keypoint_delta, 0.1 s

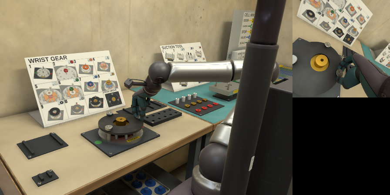R -8 412 918, 0 100 0, -44 0 90, 19, tips 12 28 124, 24 61 125, 7 62 125, -10 41 57, -22 41 52. Base. Camera 1338, 2 34 94, 100 -5 0

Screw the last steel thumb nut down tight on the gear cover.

R500499501492501513509501488t508537483i497484494m498481491r499501499l500501499 B500500500
